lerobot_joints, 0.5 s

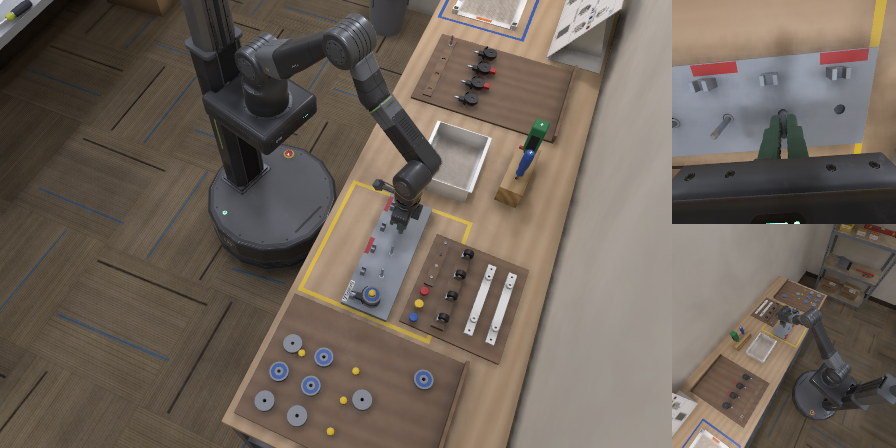R joints 2 59 64 0 57 -18, 674 -89 836, 0 0 -100, -27 96 0, 7. Torso joints 455. Base. Camera 1028 -820 2189, -32 39 -86, 77 64 0
{"j1.pos": 2.2, "j2.pos": 58.9, "j3.pos": 64.4, "j4.pos": 0.0, "j5.pos": 56.8, "j6.pos": -18.1, "grip.pos": 6, "t1.pos": 455.1, "forward.pos": 0.0, "left.pos": 0.0, "turn_left.pos": 0.0}

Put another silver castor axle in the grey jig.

{"j1.pos": 2.2, "j2.pos": 59.8, "j3.pos": 64.4, "j4.pos": 0.0, "j5.pos": 55.9, "j6.pos": -18.1, "grip.pos": 0, "t1.pos": 454.9, "forward.pos": 0.0, "left.pos": 0.1, "turn_left.pos": 0.0}
